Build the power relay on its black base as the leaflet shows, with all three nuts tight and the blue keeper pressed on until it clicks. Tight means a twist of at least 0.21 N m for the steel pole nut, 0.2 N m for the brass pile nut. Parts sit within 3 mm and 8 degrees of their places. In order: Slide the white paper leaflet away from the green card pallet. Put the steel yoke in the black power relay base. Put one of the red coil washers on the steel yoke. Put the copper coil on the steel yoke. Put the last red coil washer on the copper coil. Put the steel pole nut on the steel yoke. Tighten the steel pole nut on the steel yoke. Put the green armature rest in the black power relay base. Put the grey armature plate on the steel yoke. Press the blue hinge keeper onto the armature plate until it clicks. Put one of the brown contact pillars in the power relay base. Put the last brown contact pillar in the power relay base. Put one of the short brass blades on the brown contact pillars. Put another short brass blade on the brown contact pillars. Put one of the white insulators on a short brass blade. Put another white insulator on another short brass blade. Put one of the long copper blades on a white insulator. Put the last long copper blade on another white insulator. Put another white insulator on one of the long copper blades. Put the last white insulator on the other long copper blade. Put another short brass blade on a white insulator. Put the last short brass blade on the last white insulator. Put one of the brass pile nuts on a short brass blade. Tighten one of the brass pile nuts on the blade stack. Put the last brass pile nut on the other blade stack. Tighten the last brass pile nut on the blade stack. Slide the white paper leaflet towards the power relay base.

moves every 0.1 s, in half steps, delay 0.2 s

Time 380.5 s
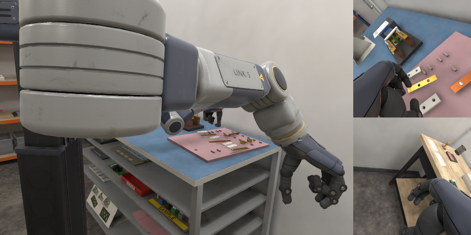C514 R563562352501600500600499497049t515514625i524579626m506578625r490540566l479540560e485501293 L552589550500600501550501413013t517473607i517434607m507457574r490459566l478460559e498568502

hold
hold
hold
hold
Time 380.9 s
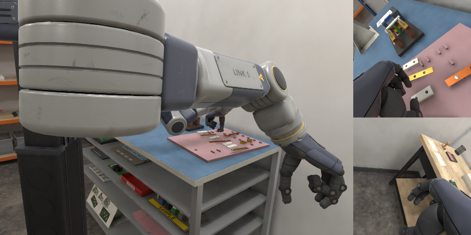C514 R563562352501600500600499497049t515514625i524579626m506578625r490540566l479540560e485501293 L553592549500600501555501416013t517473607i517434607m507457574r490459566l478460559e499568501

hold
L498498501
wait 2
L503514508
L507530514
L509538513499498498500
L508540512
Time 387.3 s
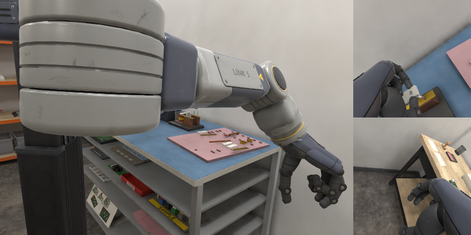C514 R563562353501600499600499497049t515514625i524579626m506578625r490540566l479540560e485501293 L534577605501600500424501435008t518469606i518438607m507455562r489457556l478458551e477554528

L498506497
hold
hold
hold
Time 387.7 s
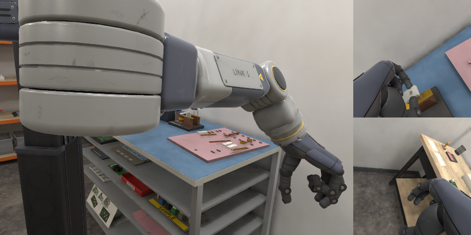C514 R563562353501600499600499497049t515514625i524579626m506578625r490540566l479540560e485501293 L534578605503600501424503435008t518469606i518438607m507455562r489457556l478458551e476556526

hold
L497500499501500497500
L498502501
L499504498
L499502498
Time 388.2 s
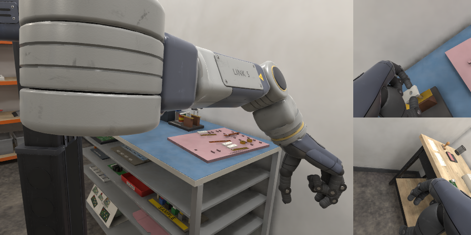C514 R563562353501600500600499497049t515514625i524579626m506578625r490540566l479540560e485501293 L534579605504600501424503435008t518469606i518438607m507455562r489457556l478458551e476556526

L500502500500498500500
hold
L497500499500500500500
L496500498
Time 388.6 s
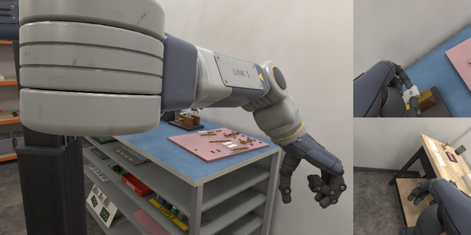C514 R563562353501600499600499497049t515514625i524579626m506578625r490540566l479540560e485501293 L534580605504600501424503435008t518469606i518438607m507455562r489457556l478458551e476556526

hold
L498498497
L499500496
L501500497
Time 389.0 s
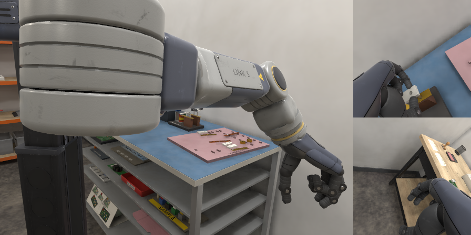C514 R563562353501600499600499497049t515514625i524579626m506578625r490540566l479540560e485501293 L534580605504600501424503435008t518469606i518438607m507455562r489457556l478458551e476556526

L499500498
L497502499
L497504499
L498504501
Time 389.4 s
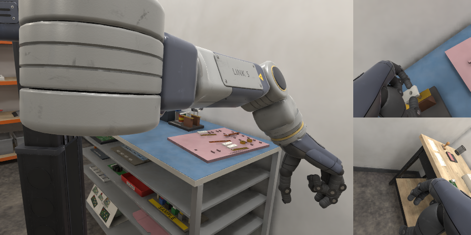C514 R563562353501600499600499497049t515514625i524579626m506578625r490540566l479540560e485501293 L534581605504600501424503435007t517469606i518438607m507455562r489457556l478458551e476557526

L500502500
L499500498
hold
L495500496
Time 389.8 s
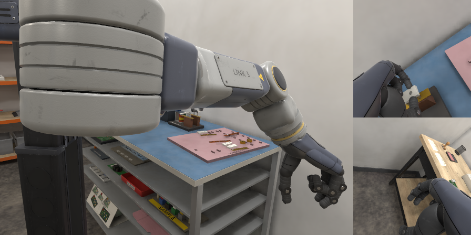C514 R563562353501600500600499497049t515514625i524579626m506578625r490540566l479540560e485501293 L534581605504600501424503435007t517469606i518438607m507455562r489457556l478458551e476557526

hold
hold
L499498498
L499502498
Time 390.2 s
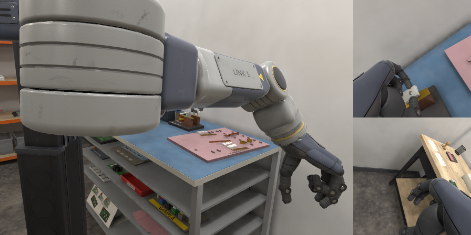C514 R563562353501600499600499497049t515514625i524579626m506578625r490540566l479540560e485501293 L534582605504600501424503435007t517469606i518438607m507455562r489457556l478458551e476557525

L499506498
L499508498
L499508498
L499508498
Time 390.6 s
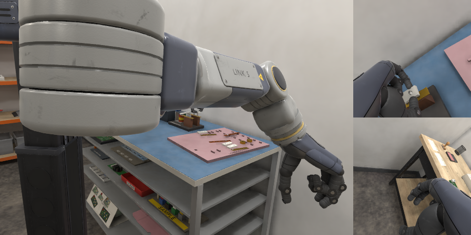C514 R563562353501600499600499497049t515514625i524579626m506578625r490540566l479540560e485501293 L534583605504600501424503435007t517469606i518438607m507455562r489457556l478458551e476558525

L499508498
L499508498
L499508498
L498506497
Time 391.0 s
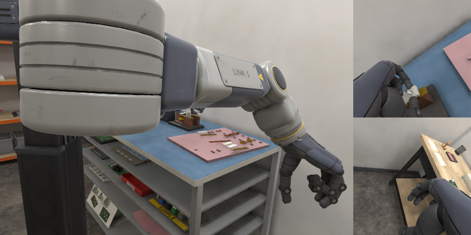C514 R563562353501600499600499497049t515514625i524579626m506578625r490540566l479540560e485501293 L534585605504600501424503435007t517469606i518438607m507455562r489457556l478458551e476558525

hold
hold
hold
L499496498t501498499i501503499
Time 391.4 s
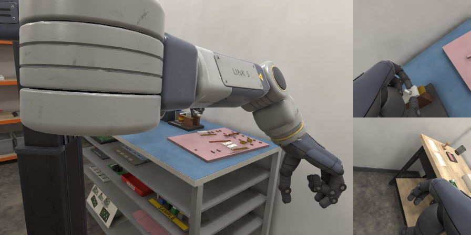C514 R563562353501600499600499497049t515514625i524579626m506578625r490540566l479540560e485501293 L534587605504600500424503435007t517469606i518438607m507455562r489457556l478458551e476559524

Lt501500500i500501500
L499496498t500502500i500498500
Lt499503500i499497500
Lt499504500i499497499
Li500498500
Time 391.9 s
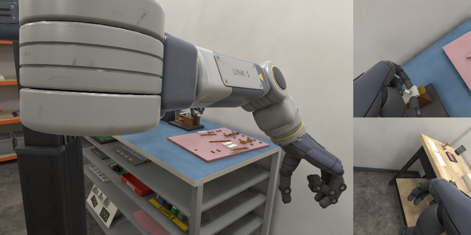C514 R563562353501600499600499497049t515514625i524579626m506578625r490540566l479540560e485501293 L534586605504600500424503435009t518470606i518436608m507455562r489457556l478458551e476558524

Li500498500m500501505r500502504l500502503
L497494499m500502507r500501504l500501503
L497482499m500501508r500502507l501502506
L497466499m500500507l501501503
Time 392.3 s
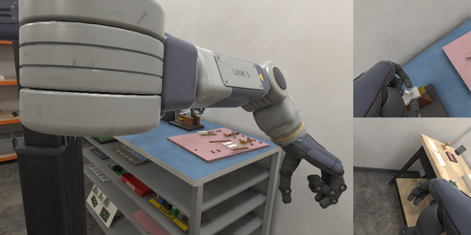C514 R563562353501600500600499497049t515514625i524579626m506578625r490540566l479540560e485501293 L534586605504600500424503435014t517473606i518434607m507456565r490458558l478459552e476558524

L497456499r500500504l501502504
L497452499m500500503r500500502l501501503e496482515
L497458499r500500502
L499468498
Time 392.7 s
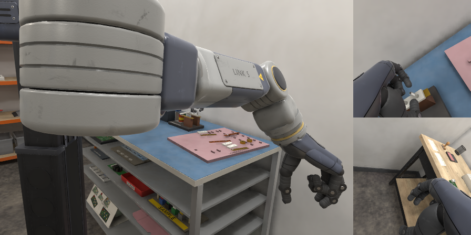C514 R563562353501600499600499497049t515514625i524579626m506578625r490540566l479540560e485501293 L534579605504600501424503435014t517473606i518433608m507456573r490459564l478461557e476556527

L499484498r500500502l500500501
hold
hold
hold
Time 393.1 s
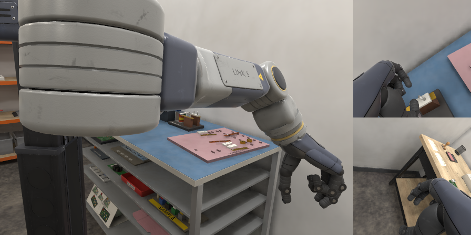C514 R563562353501600499600499497049t515514625i524579626m506578625r490540566l479540560e485501293 L534574605504600501424503435014t517473606i518433608m507456574r490459566l479461560e476554528

L499496498
L502492499502500499500e489496505
L502490499e476490511
L500492500502502499500e468486514
Le464484515
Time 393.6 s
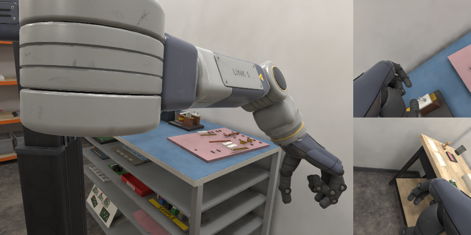C514 R563562353501600500600499497049t515514625i524579626m506578625r490540566l479540560e485501293 L535572605504600501424504435014t517473606i518433608m507456574r490459566l479461560e473553529

L496502498500500500500e463484513
L495506496498498501500e466484511
L494508494e474488508
hold
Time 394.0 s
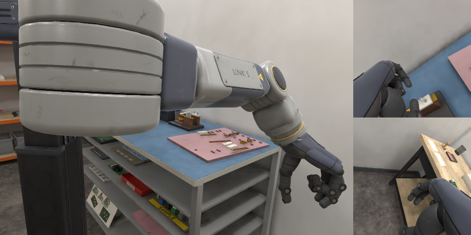C514 R563562353501600499600499497049t515514625i524579626m506578625r490540566l479540560e485501293 L534573605503600501424503435014t517473606i518433608m507456574r490459566l479461560e466549532

L496500498
hold
hold
L501508480500484500500
L505518458498464501500
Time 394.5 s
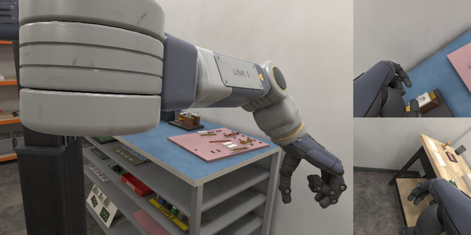C514 R563562353501600499600499497049t515514625i524579626m506578625r490540566l479540560e485501293 L534574605504600501424503435014t517473606i518433608m507456574r490459566l479461560e464549533

L508526444498450501500
L510526440499440503500
L509528438499436503500
L507528442498434501500e525528476
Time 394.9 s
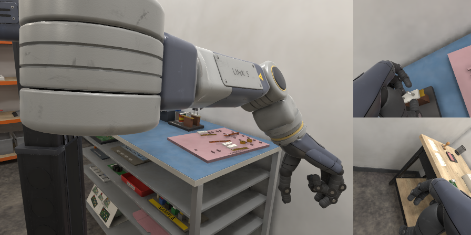C514 R563562353501600499600499497049t515514625i524579626m506578625r490540566l479540560e485501293 L535579595503600501447502415014t517473606i518433608m507456574r490459566l479461560e464558526

L508528447498434501500e532516483
L508528447498436501500
L506528445497436502500
L505530443497440502500
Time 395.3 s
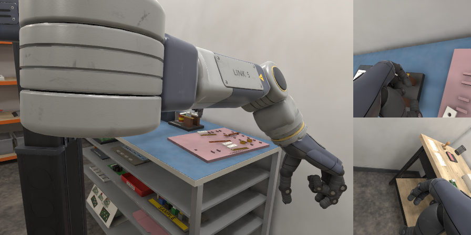C514 R563562353501600499600499497049t515514625i524579626m506578625r490540566l479540560e485501293 L538586582502600501500501400014t517473606i518433608m507456574r490459566l479461560e471563521

L506524452499452503500
L504518463499468503500
L501508480498484501500
L498502494
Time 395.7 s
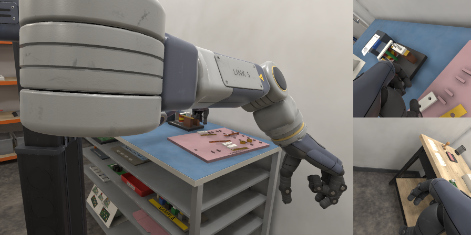C514 R563562353501600500600499497049t515514625i524579626m506578625r490540566l479540560e485501293 L539591571500600501536501407014t517473606i518433608m507456574r490459566l479461560e479565517

hold
hold
L506512506
L511528512
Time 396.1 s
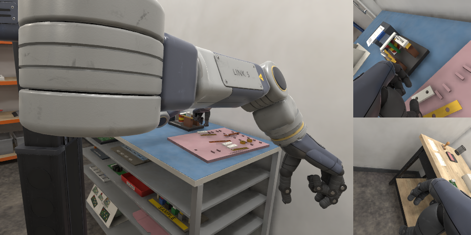C514 R563562353501600500600499497049t515514625i524579626m506578625r490540566l479540560e485501293 L539592571500600500538500407014t517473606i518433608m507456574r490459566l479461560e480565517

L511538512
L507542510e502500499
L503536505
L498524501
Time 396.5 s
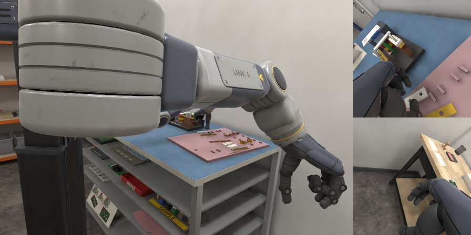C514 R563562353501600500600499497049t515514625i524579626m506578625r490540566l479540560e485501293 L542600573500600500538500407014t517473606i518433608m507456574r490459566l479461560e481565517

L499512498
hold
hold
hold
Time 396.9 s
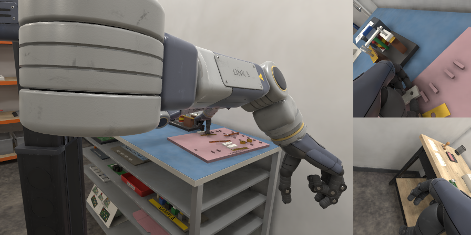C514 R563562353501600500600499497049t515514625i524579626m506578625r490540566l479540560e485501293 L542603573500600500538500407014t517473606i518433607m507456574r490459566l479461560e481566516

L497500499
hold
L497502499
hold
L499502498
hold
Li499500501
hold
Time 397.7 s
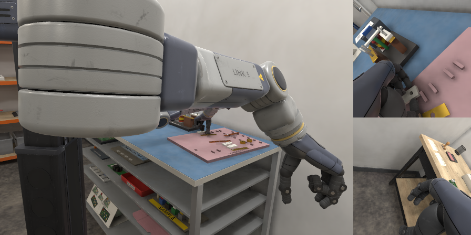C514 R563562353501600500600499497049t515514625i524579626m506578625r490540566l479540560e485501293 L542604573500600501538500407013t517473606i517433607m507456574r490459566l479461560e481566516

Lt501500500
Lt501495500i501504501
L497504499
Li500505500
Li500505500
Lt500501499i500501499r500500499
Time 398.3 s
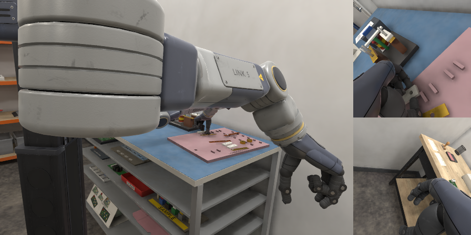C514 R563562352501600500600499497049t515514625i524579626m506578625r490540566l479540560e485501293 L542603574500600501538501407008t518470606i518437608m507456574r490459566l479461560e481566516

Lt500499499i501503499m500500498r500500498l500499498
Lt500496498i501504498m500500497r500500497l501500497
Lm500500497r500500497l501499497
Lt500495498i500506498m500500497r500500497l501499497
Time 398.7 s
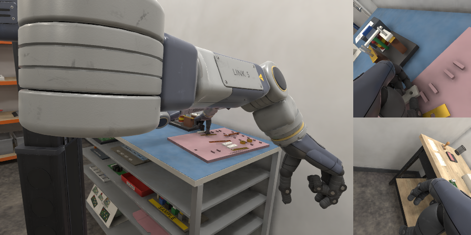C514 R563562353501600500600499497049t515514625i524579626m506578625r490540566l479540560e485501293 L542604574500600501538500407007t518469606i518438607m507456572r490459565l478461558e481566516

L499488498500502500500i501506498m500500497r500500497
L499466498498506501500m500500497r500500497l500500498
L497442499500520500500t500495498m500500497r500500497l500500498
L494428502500536500500
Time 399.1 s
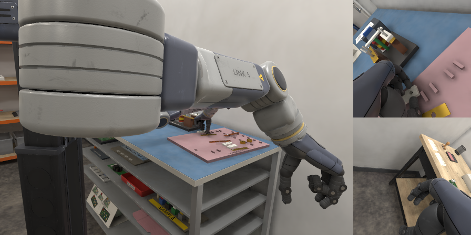C514 R563562353501600500600499497049t515514625i524579626m506578625r490540566l479540560e485501293 L542600573500600500536500407007t518469606i518438607m507456568r490459561l479460555e481565516

L491424504500548500500m500500497r500499497l500499498
L488424508500554500500e463488520
L488430511499554498500e462484523
L487438516499552498500m500499498r500499498l500499498e466484521
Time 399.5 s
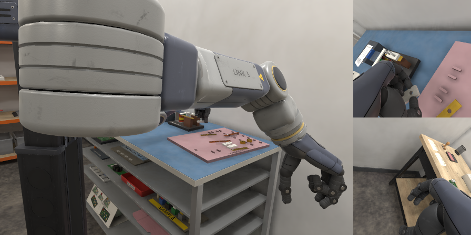C514 R563562352501600500600499497049t515514625i524579626m506578625r490540566l479540560e485501293 L540582575500600500497500400007t518469606i518438607m507456565r490459558l478459552e474564520

L480448523500554500500e466484521
L469456533500554500500
L460466541500554500500
L455480547498554501500
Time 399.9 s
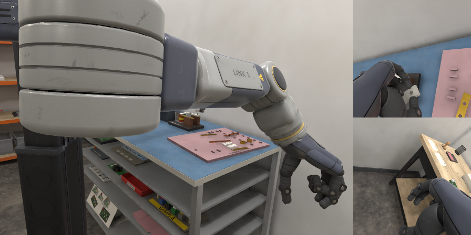C514 R563562353501600500600499497049t515514625i524579626m506578625r490540566l479540560e485501293 L536573580500600500462500408007t518469606i518438607m507455563r490458556l478458551e465560524

L450496551499552498500
L447508555501548497500
L458520545502536499500
L475526527500518500500
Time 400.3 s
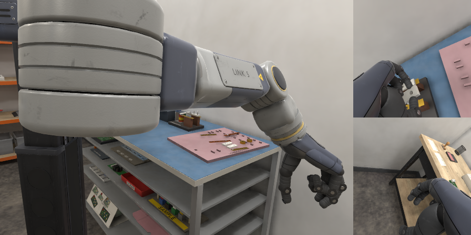C514 R563562353501600500600499497049t515514625i524579626m506578625r490540566l479540560e485501293 L526571591500600499429499429007t518469606i518438607m507455563r490458556l478458551e458557527

L485524510
hold
hold
hold
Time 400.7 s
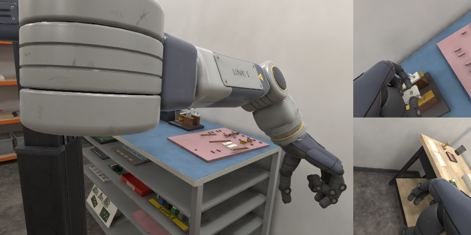C514 R563562353501600499600499497049t515514625i524579626m506578625r490540566l479540560e485501293 L523576595500600499424499435007t518469606i518438607m507455563r490458556l478458551e456557527

hold
L498504501503502498500
L497510502
L496510501501500497500e506512491
L497508499501500497500e511512491
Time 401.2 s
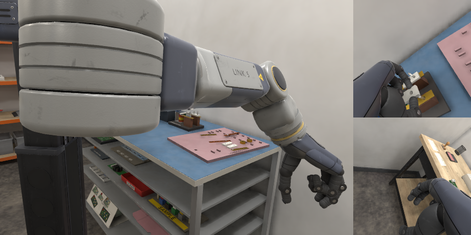C514 R563562353501600500600499497049t515514625i524579626m506578625r490540566l479540560e485501293 L523577595501600500423501436007t518469606i518438607m507455563r490458556l478458551e456558526

Le508506494
L499500498
hold
hold
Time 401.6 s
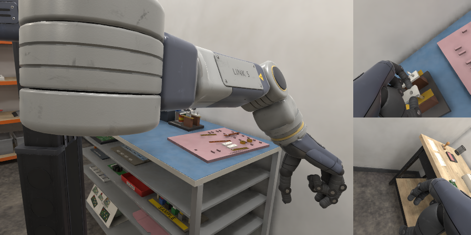C514 R563562353501600499600499497049t515514625i524579626m506578625r490540566l479540560e485501293 L522578596502600500423502436007t518469606i518438607m507455563r490458556l478458551e457560525

hold
L498500497
L498502497498502501500
L496504498
L497504499500500500500
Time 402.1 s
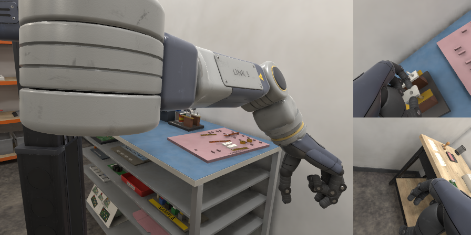C514 R563562353501600500600499497049t515514625i524579626m506578625r490540566l479540560e485501293 L522579595502600500423501436007t518469606i518438607m507455563r490458556l478458551e457560525

hold
L500500500
L497500499
L494500499
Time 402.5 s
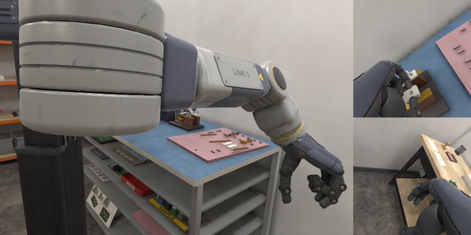C514 R563562353501600500600499497049t515514625i524579626m506578625r490540566l479540560e485501293 L522580596502600500423501436007t518469606i518438607m507455563r490458556l478458551e458560524

hold
L498500497
hold
L499500498
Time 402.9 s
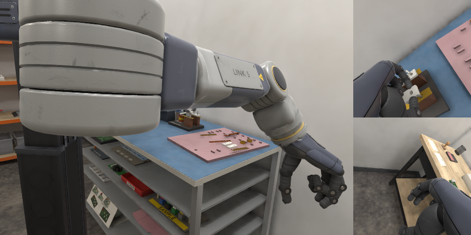C514 R563562353501600500600499497049t515514625i524579626m506578625r490540566l479540560e485501293 L522580595502600500423501436007t518469606i518438608m507455563r490458556l478458551e457560524

L499500498
L497502499
L497504499
L498504501
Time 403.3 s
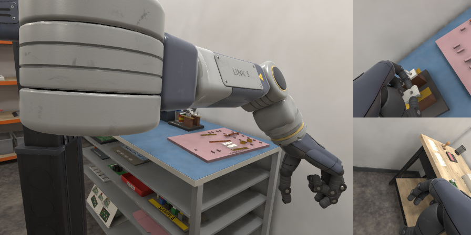C514 R563562353501600500600499497049t515514625i524579626m506578625r490540566l479540560e485501293 L522581595502600500423501436007t518469606i518438608m507455563r490458556l478458551e457560524

hold
L500500500t501495498r500499500
L497500499
L496500498
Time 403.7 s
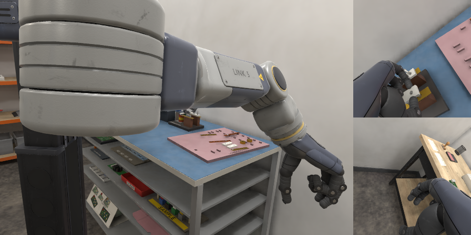C514 R563562353501600500600499497049t515514625i524579626m506578625r490540566l479540560e485501293 L522582596502600500423501436007t518469606i518438608m507455563r490458556l478458551e458560524

hold
L496500498
hold
L499502498
